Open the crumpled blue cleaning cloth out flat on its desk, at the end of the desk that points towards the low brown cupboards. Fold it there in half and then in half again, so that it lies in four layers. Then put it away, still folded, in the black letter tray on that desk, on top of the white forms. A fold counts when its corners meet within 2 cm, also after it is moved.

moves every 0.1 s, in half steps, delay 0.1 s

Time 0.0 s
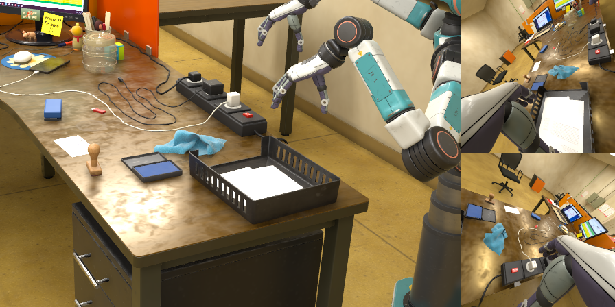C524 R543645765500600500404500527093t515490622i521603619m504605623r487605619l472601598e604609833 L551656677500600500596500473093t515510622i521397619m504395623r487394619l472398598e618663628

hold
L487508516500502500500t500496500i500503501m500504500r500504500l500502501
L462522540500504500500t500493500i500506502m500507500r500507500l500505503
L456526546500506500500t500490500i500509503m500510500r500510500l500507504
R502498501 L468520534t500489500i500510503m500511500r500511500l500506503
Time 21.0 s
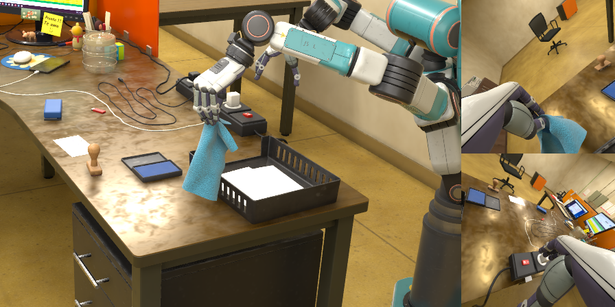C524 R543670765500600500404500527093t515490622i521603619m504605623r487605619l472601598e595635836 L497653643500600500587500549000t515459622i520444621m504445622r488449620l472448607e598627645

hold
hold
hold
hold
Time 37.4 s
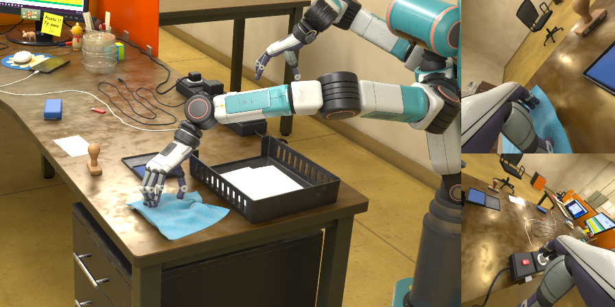C524 R543670765500600500404500527093t515490622i521603619m504605623r487605619l472601598e595635836 L473709652509598484587500549067t513493621i520410622m504413623r488416619l472415606e571645664

L501506503
L500484500
L502454501t502502501i501500500m500498500r500497500l500497499
L502430504503500502500t500502501m500497500r500493500l500494498
L503420507507500504500t500502500i500499500m500496500r500492500l500494498
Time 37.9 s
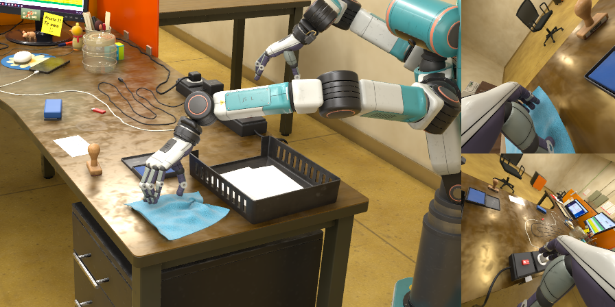C524 R543670765500600500404500527093t515490622i521603619m504605623r487605619l472601598e595636836 L472705652509598484587500549067t515494622i521410623m504413623r488416619l472415606e571643664

L503420507510500507500
L505420508515500507500t500501500l500498499
L506420509516500508500
L506420509515500510500
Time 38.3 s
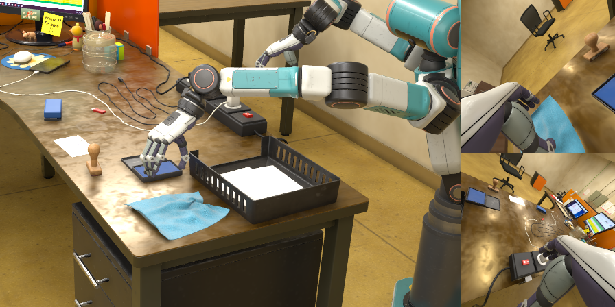C524 R543670765500600500404500527093t515490622i521603619m504605623r487605619l472601598e595635836 L473688654505600492587500549071t515496622i521409622m504409623r487408619l472409604e575637662

L505440508512500508500
L502472504
L500494500
hold
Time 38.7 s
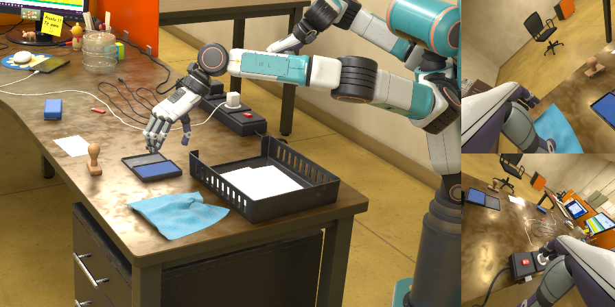C524 R543670765500600500404500527093t515490622i521603619m504605623r487605619l472601598e595635836 L474675656500600500587500549072t515496622i521409622m504409623r487408619l472409603e578634660

hold
L508506498500514500500t500496500i500503500m500504500r500503500l500503501
L516516498497530501500t500492500i500507501m500507500r500507500l500506502
L520518494497536501500t500489500i500510500m500510500r500510500l500509503
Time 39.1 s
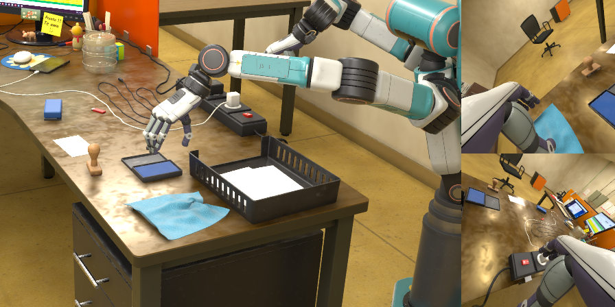C524 R543670766500600500404500527093t515490622i521603619m504605623r487605619l472601598e595635836 L474677656500600500591500542069t515494622i521411623m504411623r487410619l472410604e578634659

R503498499 L522516495499536502500t500490500i500511500m500511500r500511500l500508502
L520518499497536501500t500493500i500509500m500511500r500511500l500508502
L517518499497536501500t500495500i500503500m500505500r500505500l500503501
L517516499498536499500t500496500i500504500m500504500r500504500
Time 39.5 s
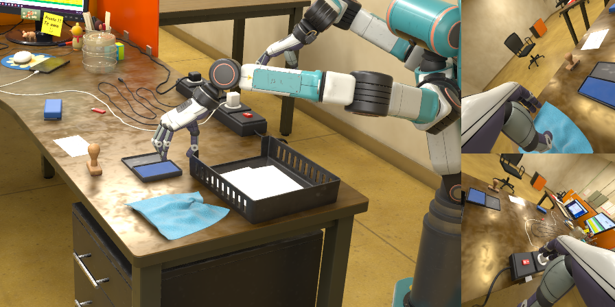C524 R543670765500600500404500527093t515490622i521603619m504605623r487605619l472601598e595636836 L479681654499600497599501516045t515483622i521423623m504424623r488423620l472420607e585638650

L518516498498536499500t500505500m500501500l501503501
L519518496497536501500t500499499i500507500m500504500
L520518494497534501500t500502500i500501500m500501500
L519518496498534499500t500496500l500501500
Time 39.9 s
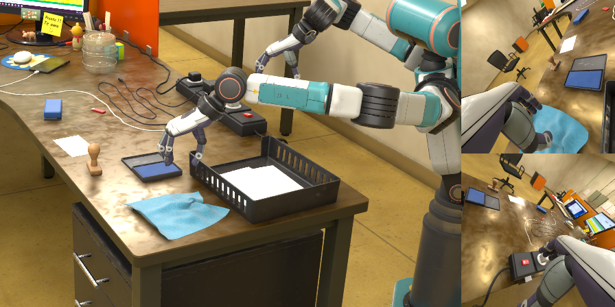C524 R543670765500600500404500527093t515490622i521603619m504605623r487605619l472601598e595636836 L483685654498600495599501485040t515483622i521428623m504427623r488425620l473423607e589644643

L520518494498536499500t500496500m500499500
L520518494497536501500m500499500
L520518494497536501500t500498500
L519518496497536501500
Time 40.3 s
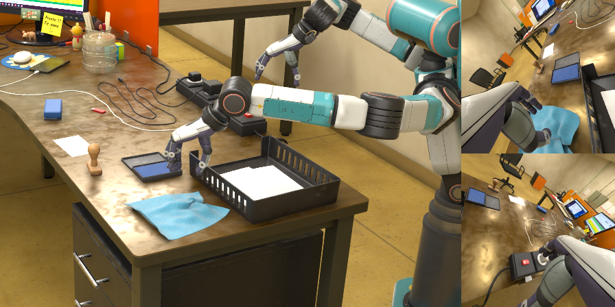C524 R543670765500600500404500527093t515490622i521603619m504605623r487605619l472601598e595636836 L487690652496600494591501459038t515479622i521426623m504426623r488425620l473424607e591648641

L518516498497536501500
L519518496498534499500
L519518496498534499500
L518518498497536501500
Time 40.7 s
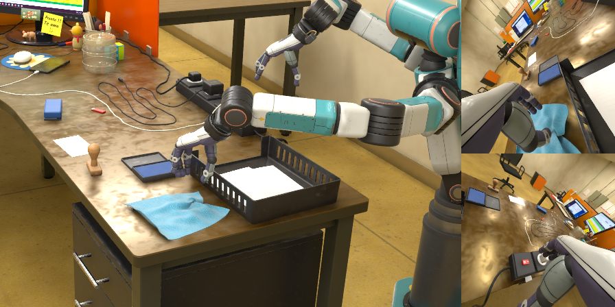C524 R543670765500600500404500527093t515490622i521603619m504605623r487605619l472601598e595635836 L491693652495600494579500439038t515479622i521426623m504426623r488425620l473424607e591650640

L517518496497536501500
L517520496497530501500
L514526497497524501500
L509534497498514499500
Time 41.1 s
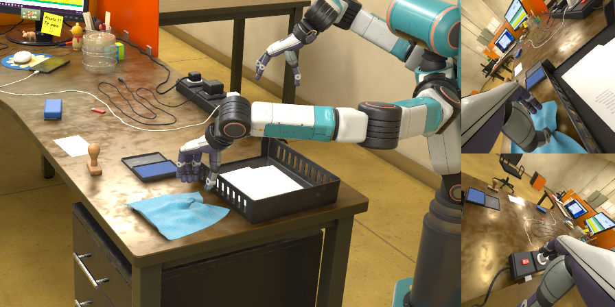C524 R544670766500600500404500527093t515490622i521603619m504605623r487605619l472601598e596635836 L494698651493599493562499421038t515479622i521426623m504426623r488425620l473424607e590652640

L505538496
R502498501 L503542499
L502538501
L500524500
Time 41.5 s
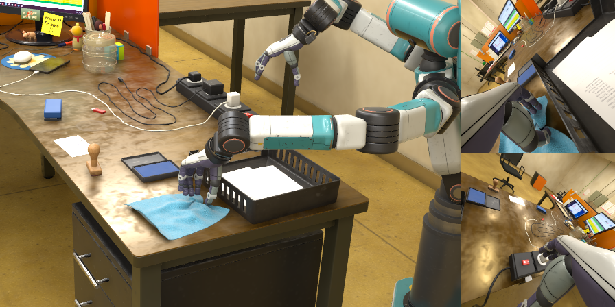C524 R543670765500600500404500527093t515490622i521603619m504605623r487605619l472601598e596636836 L495707651493599493559498419038t515479622i521426623m504426623r488425620l473424607e590655640

hold
hold
L502498501
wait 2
L500502500
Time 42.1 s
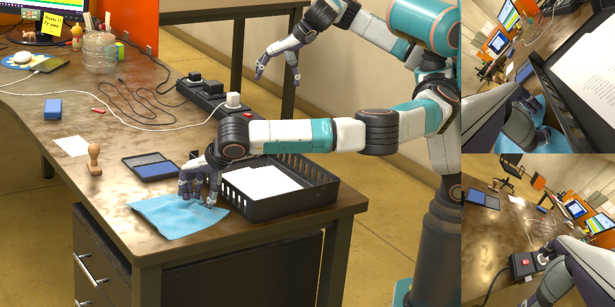C524 R543670765500600500404500527093t515490622i521603619m504605623r487605619l472601598e595635836 L495709651493599493559498419038t515479622i521426623m504426623r488425620l473424607e590656640

L500504500
L502506501
L502508501
hold
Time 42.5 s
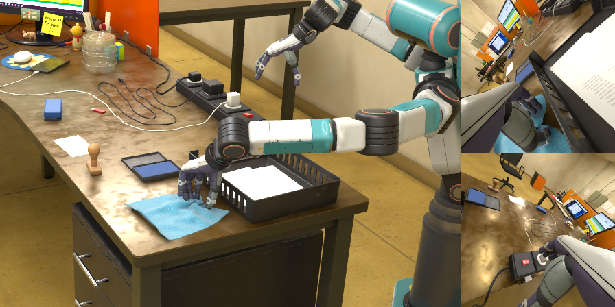C524 R544670765500600500404500527093t515490622i521603619m504605623r487605619l472601598e595635836 L495709651493599493559499419038t515479622i521427623m504426623r488425620l473424607e590656640

hold
Li500498500
hold
Li501499500
